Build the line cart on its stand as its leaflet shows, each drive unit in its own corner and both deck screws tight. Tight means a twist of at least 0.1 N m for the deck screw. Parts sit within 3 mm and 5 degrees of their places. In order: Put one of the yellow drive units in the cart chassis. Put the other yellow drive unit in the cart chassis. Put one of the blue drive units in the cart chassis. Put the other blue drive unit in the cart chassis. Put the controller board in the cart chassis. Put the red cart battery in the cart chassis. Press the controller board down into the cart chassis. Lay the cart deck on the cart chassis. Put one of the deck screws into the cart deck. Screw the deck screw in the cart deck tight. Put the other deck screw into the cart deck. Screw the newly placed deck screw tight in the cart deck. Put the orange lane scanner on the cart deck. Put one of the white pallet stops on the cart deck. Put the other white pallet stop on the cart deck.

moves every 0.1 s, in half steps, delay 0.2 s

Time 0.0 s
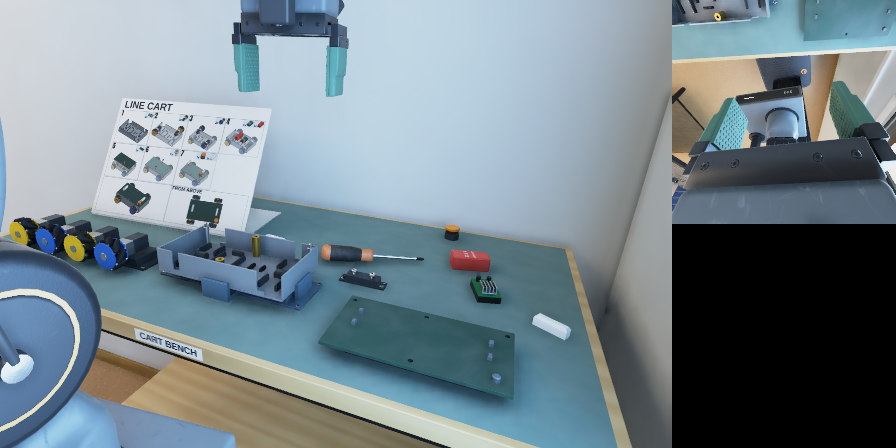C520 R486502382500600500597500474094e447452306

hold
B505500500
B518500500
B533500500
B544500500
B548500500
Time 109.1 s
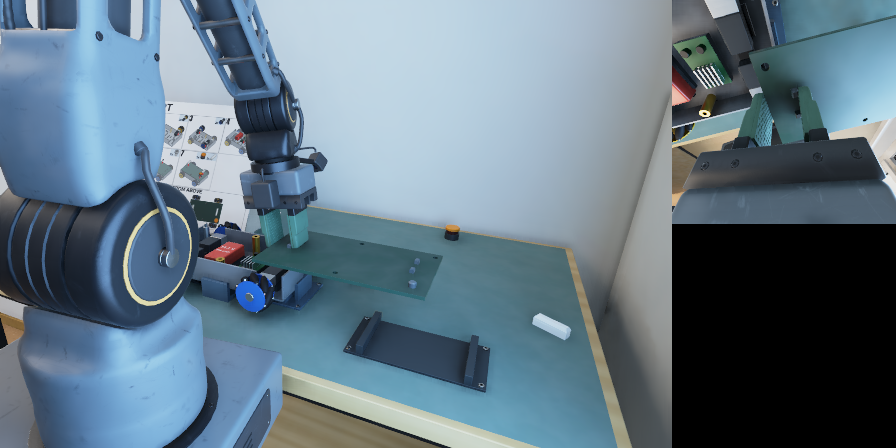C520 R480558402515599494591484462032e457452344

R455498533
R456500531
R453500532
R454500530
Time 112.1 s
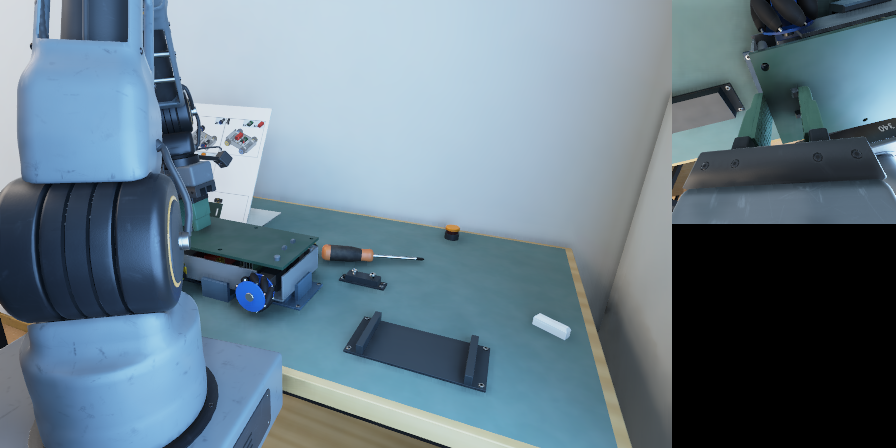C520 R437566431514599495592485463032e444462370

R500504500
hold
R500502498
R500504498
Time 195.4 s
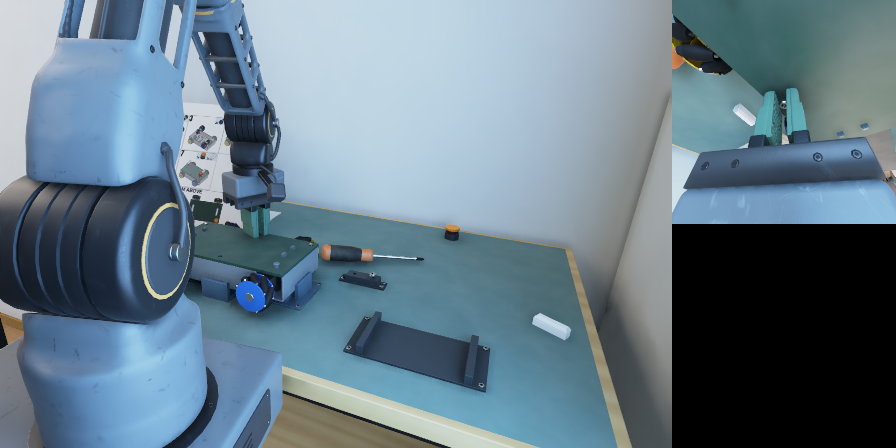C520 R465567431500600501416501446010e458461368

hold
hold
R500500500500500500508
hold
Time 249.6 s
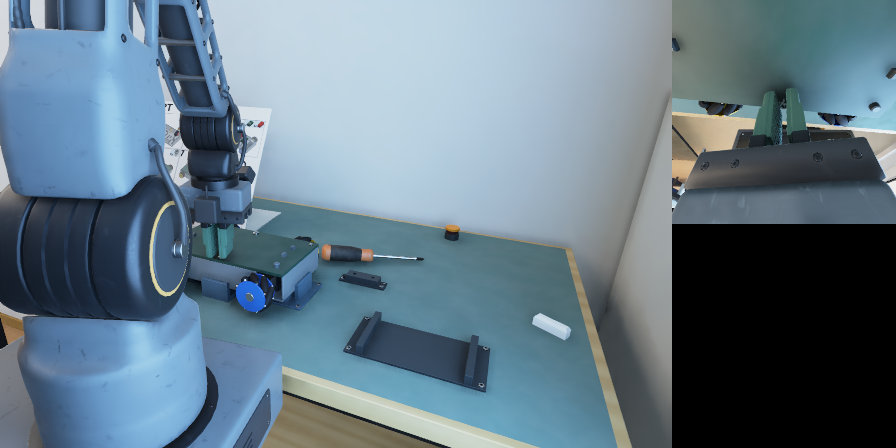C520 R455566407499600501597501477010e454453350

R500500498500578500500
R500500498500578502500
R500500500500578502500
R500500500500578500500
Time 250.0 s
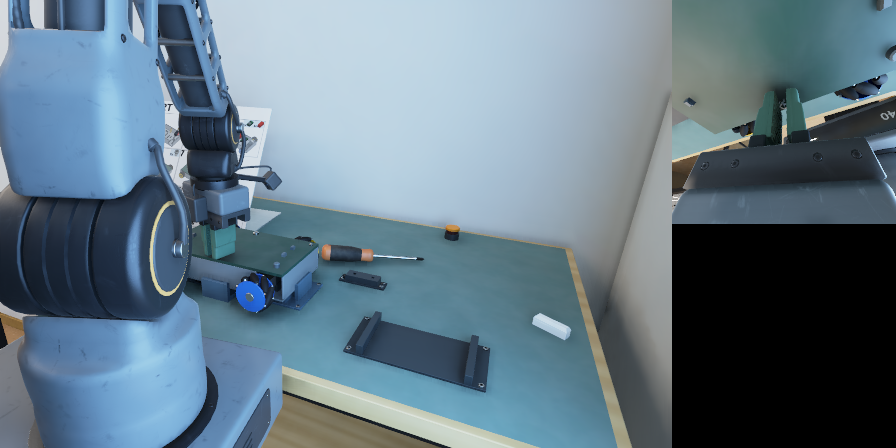C520 R455566407500600501568501427010e454453350

R500500500500578500500
R500500500500578502500
R500500500500578502500
R500500500500576500500
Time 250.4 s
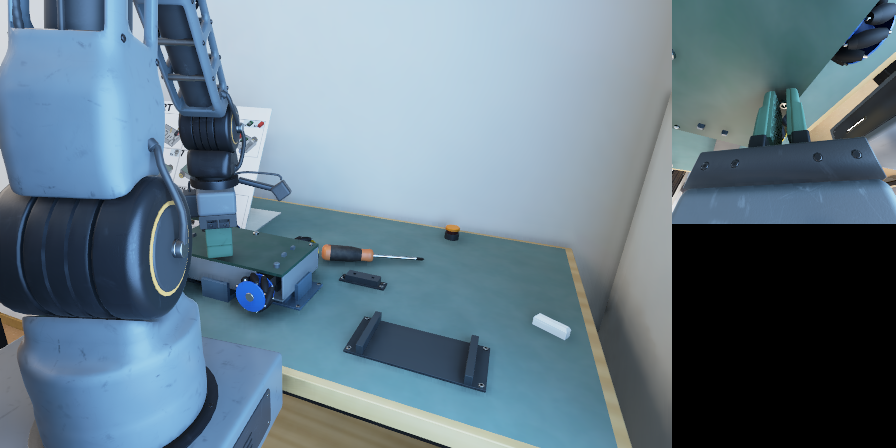C520 R455566407500600501514501401010e454453350

R500500500500576500500
R500500500500578500500
R500500500500578500500
R500500500500578502500
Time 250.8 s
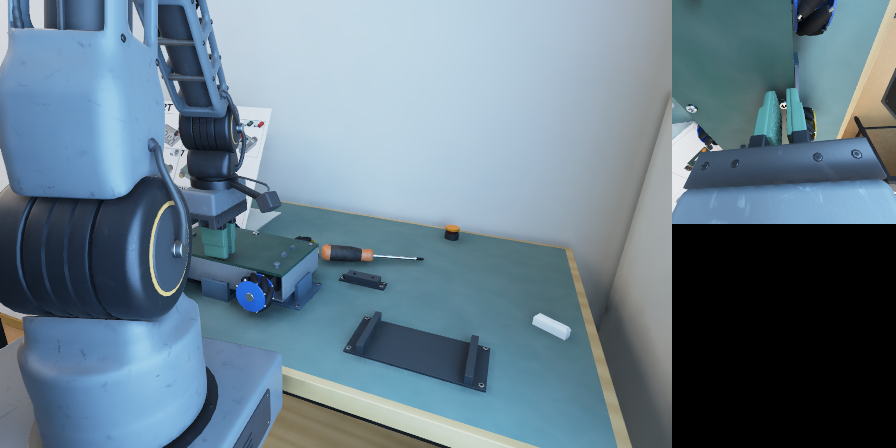C520 R455566407500600501456501410010e454453350

R500500500500578502500
R500500500500558500500
R500500500500526500500
hold
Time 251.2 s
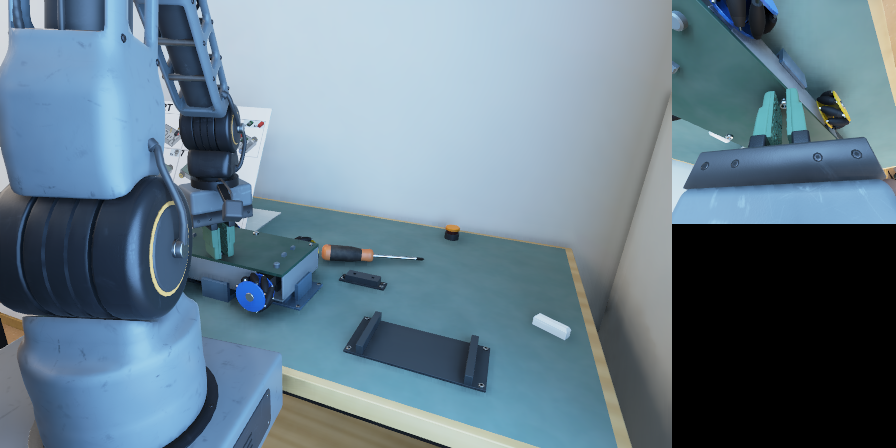C520 R455566407500600501414500449010e454453350

hold
R500500500500500500507
hold
hold
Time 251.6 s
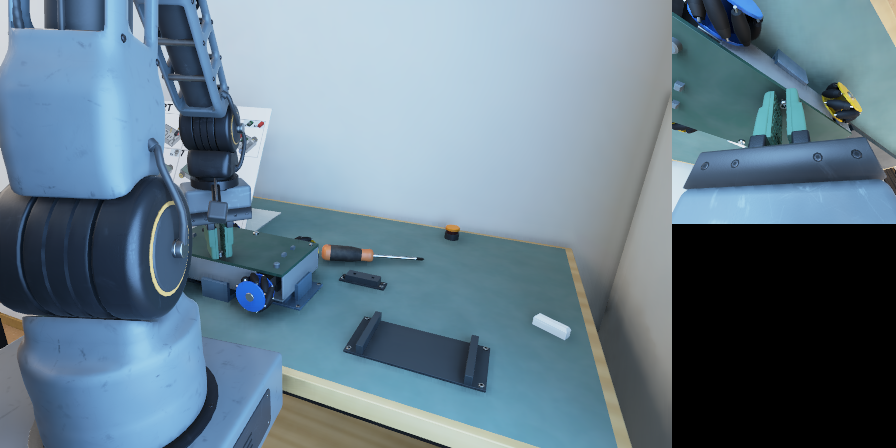C520 R455566407500600501411500454010e454453350

hold
hold
hold
hold
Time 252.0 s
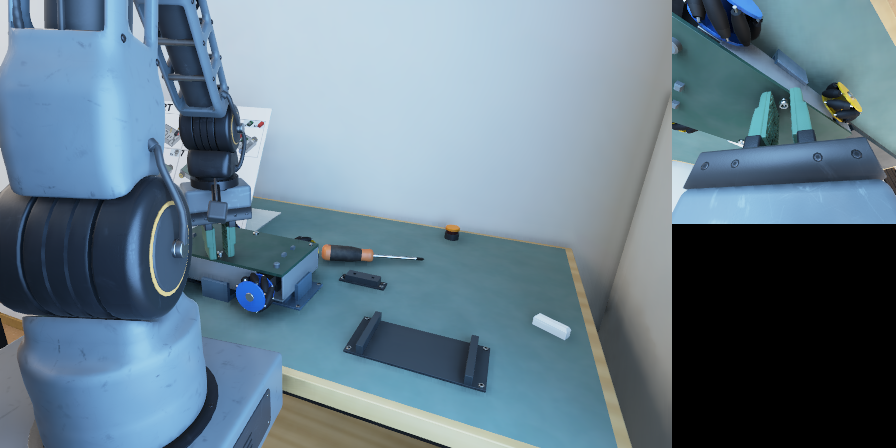C520 R455566407500600501411500455017e454453350

R500500500500474500500
R500500500500426500500
R500500500500394500500
R500500500500384500500
R500500500500384500500
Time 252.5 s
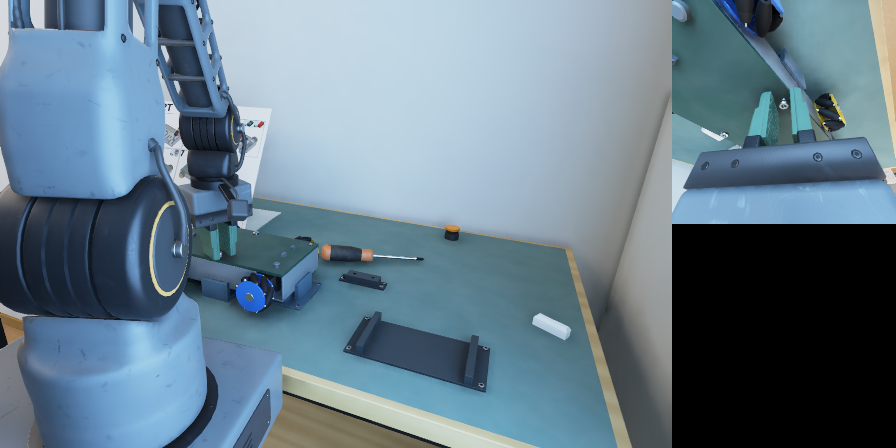C520 R455566407499600501442500418017e454453350

R500500500500384498500
R500500500502382498500
R500500500500382500500
R502500500500384500500
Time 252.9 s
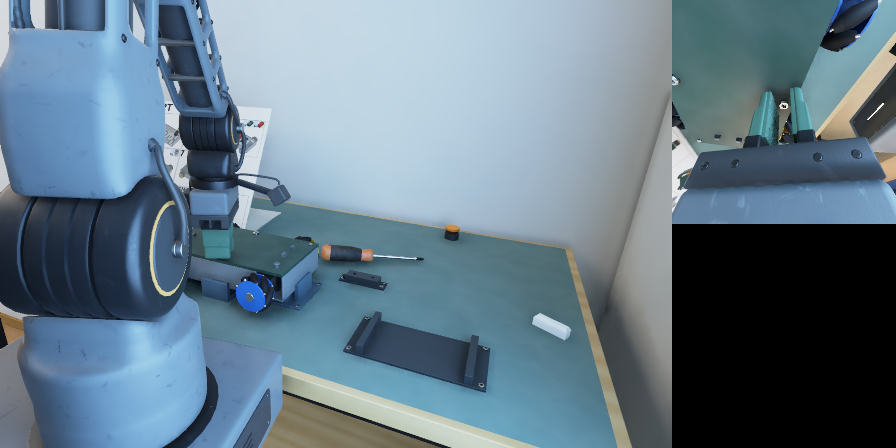C520 R455567407500600501528501404017e454453350

R502500500500384500500
R500500500500384500500
R498500500500382500500
R500500500500382498500
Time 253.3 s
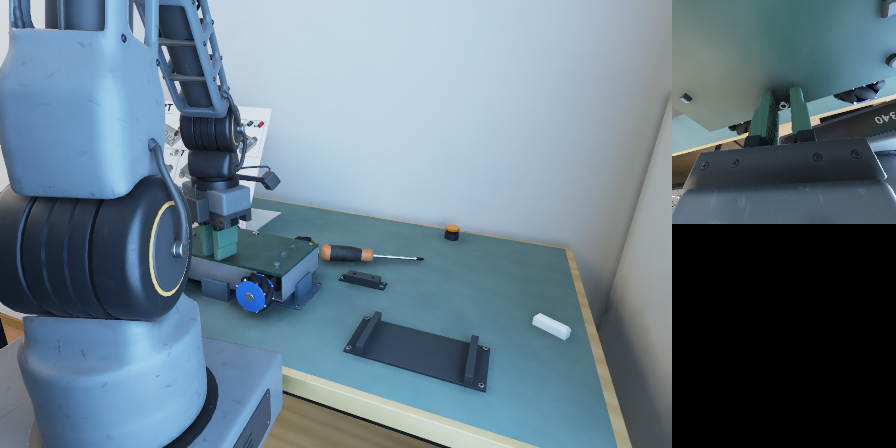C520 R455567407499600500592501462017e454453350

R500498500500384498500
R500500500500412500500
R500500500500458500500
hold
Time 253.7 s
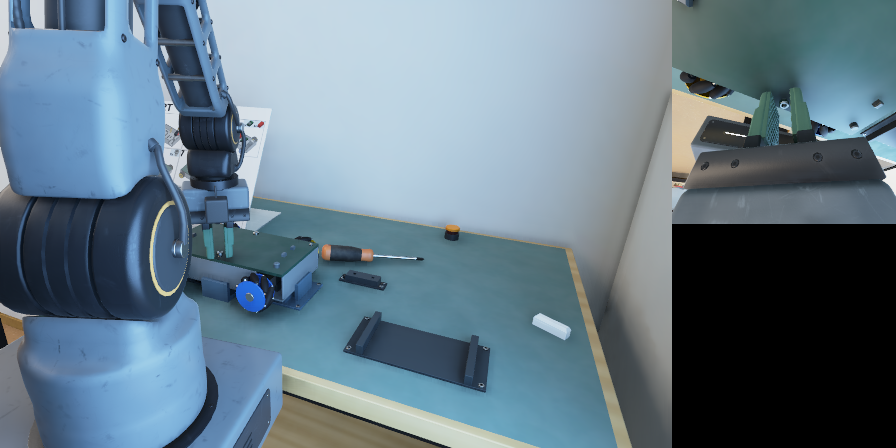C520 R455566407500600500591500541017e454453350

hold
R500500500500500500500
hold
hold
R500500500500500500496
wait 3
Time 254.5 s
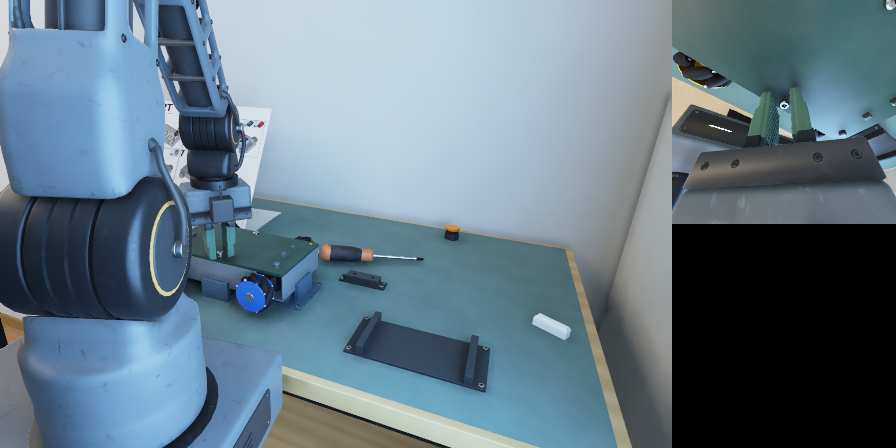C520 R455566407500600500589500546017e454453350

R500500500500500500496
hold
R500500500500500500497
hold
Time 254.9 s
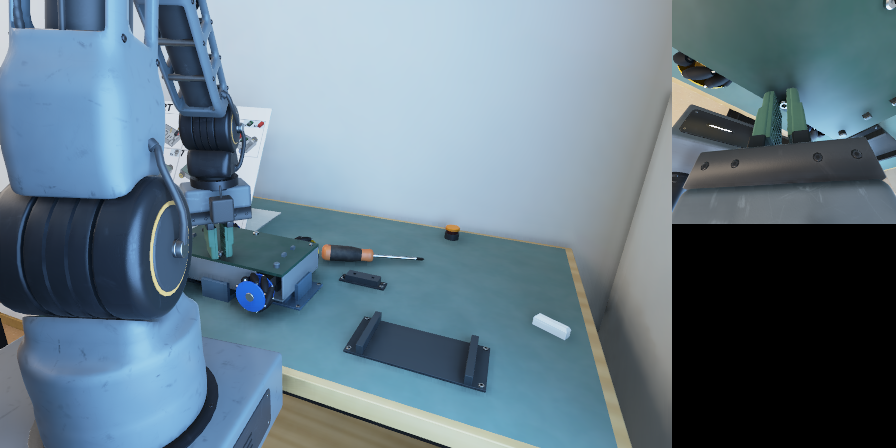C520 R455566407500600500589500546010e454453350

hold
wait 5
R500500500500518500500
R500500500500550500500
R500500500500572500500
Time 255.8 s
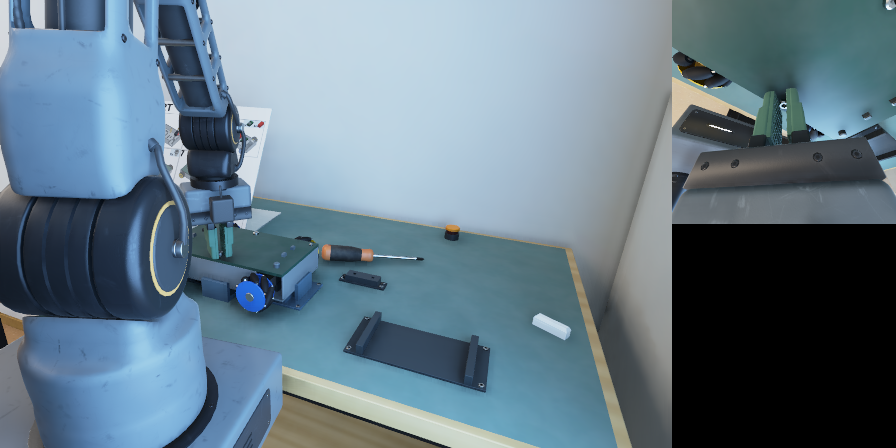C520 R455566407500600500591500541010e454453350

R500500500500578502500
R500500500500576502500
R500500500500576500500
R500500500500578500500
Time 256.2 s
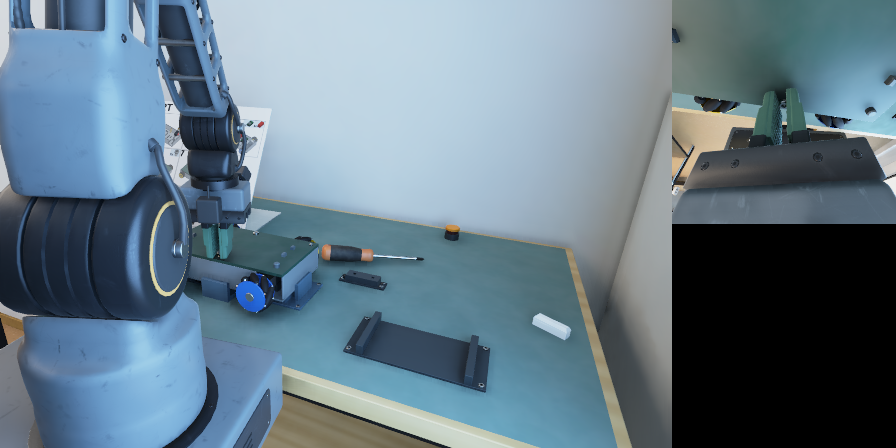C520 R455566407499600500599501485010e454453350

R500500500500578500500
R500500500500578500500
R500500500500578502500
R500500500500576502500
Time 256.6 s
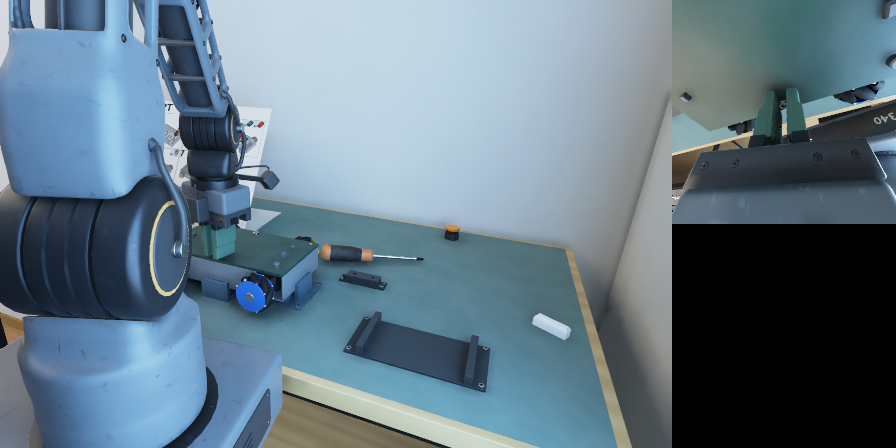C520 R455566407500600500573500431010e454453350

R500500500500576500500
R500500500500578500500
R500500500500578500500
R500500500500576500500
